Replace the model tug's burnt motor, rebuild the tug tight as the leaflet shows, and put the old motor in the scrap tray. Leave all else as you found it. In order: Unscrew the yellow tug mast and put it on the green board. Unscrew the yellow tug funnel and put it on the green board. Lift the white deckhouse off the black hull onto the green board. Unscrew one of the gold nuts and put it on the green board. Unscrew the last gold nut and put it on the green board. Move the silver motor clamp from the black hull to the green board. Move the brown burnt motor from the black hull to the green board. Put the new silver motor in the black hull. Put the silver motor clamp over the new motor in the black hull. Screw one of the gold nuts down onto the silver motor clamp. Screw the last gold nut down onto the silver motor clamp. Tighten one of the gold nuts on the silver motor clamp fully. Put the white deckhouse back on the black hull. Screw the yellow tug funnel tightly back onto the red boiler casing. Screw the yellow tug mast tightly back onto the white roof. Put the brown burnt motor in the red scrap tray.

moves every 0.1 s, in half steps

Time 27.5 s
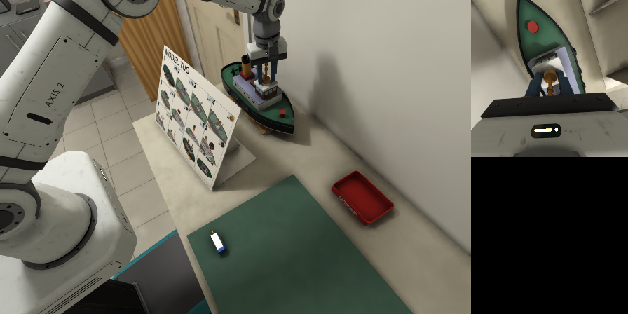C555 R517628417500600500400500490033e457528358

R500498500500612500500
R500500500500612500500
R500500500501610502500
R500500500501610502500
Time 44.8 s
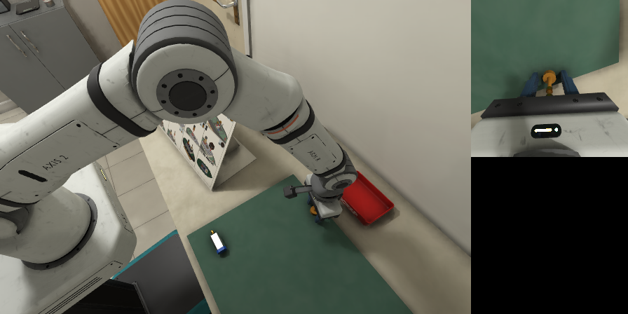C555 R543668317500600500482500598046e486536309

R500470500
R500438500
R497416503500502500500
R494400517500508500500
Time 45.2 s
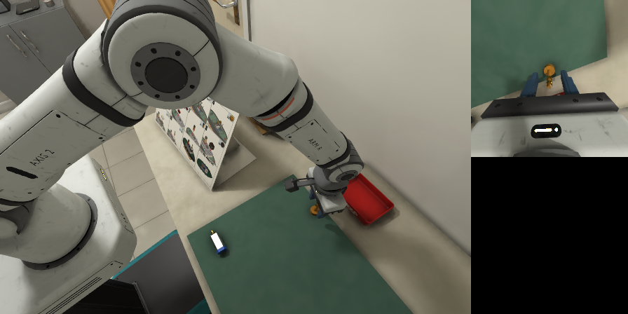C555 R543657317501600500482500598046e482528308

R486402535501514502500
R481416561501524502500
R473432581500534500506
R467450594500540500500
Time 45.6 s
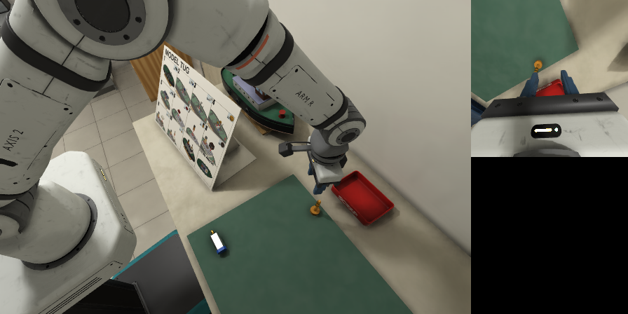C555 R539639328500600500499500600046e473516313

R465460599500542500500
R465470603501544502500
R464476606501544502500
R462480607501544502500
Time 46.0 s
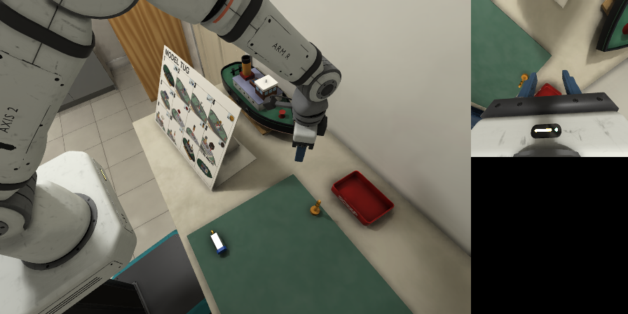C555 R532632349500600500529500596052e467512324

R464482606500544500500
R464482606500544500500
R464484606500544500500
R464484606502546499500
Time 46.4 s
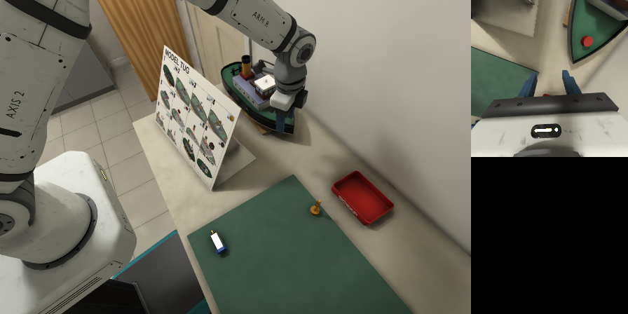C555 R525629372500600500557500582052e461512335

R464484606503546501500
R464484606501544502500
R464484606500544500500
R464484606500544500500
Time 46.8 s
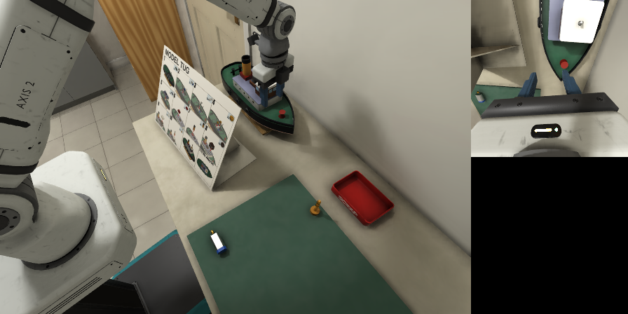C555 R518626394500600500580500559052e457515345

R464482606502546499500
R464484606501546502500
R462482607500544500500
R462484607500544500500
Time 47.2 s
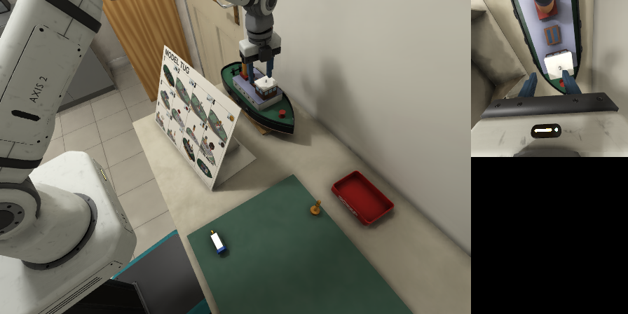C555 R510622416500600500595500531052e453521356

R464484606502544499500
R466484601502542499500
R469486593500538500500
R475488569500530500500
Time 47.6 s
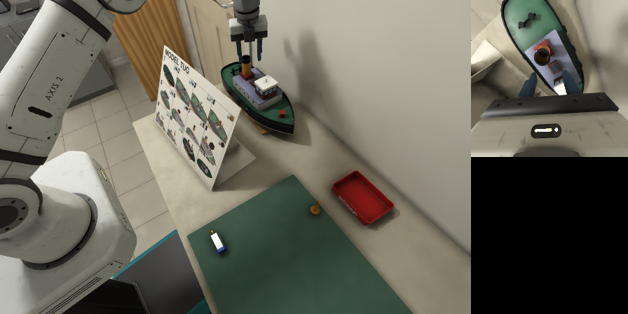C555 R504619434500600500600500504052e449531367

R485494544500520500500
R493496520502510499500
hold
hold
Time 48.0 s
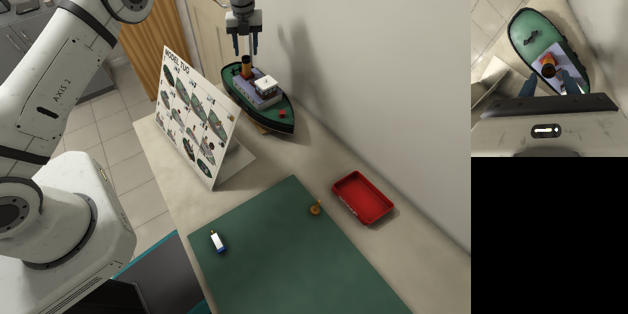C555 R501618443500600500600500492052e448535370

R500498500
hold
hold
hold
R500516500
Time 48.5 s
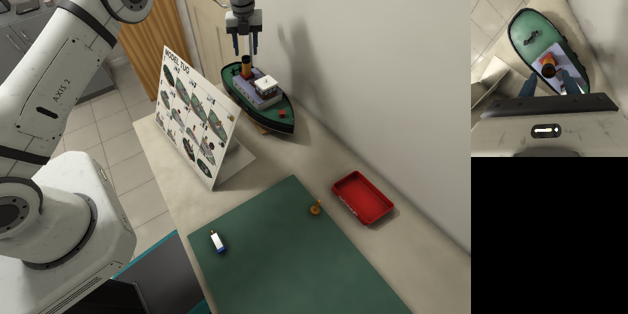C555 R502618443500600500600500492052e448535370

R498532501
R498552501
R501558502
R500550500
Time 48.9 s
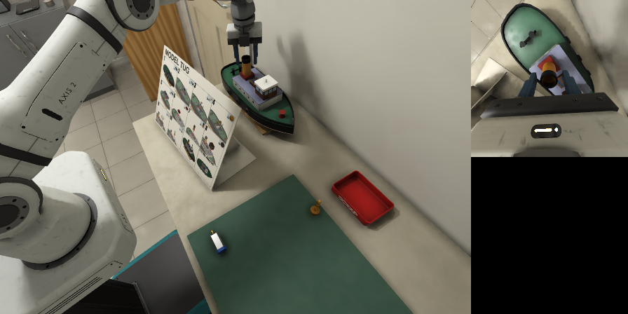C555 R501629443500600500600500492052e449540371

R500530500
R499512498
R500504500
R500500500
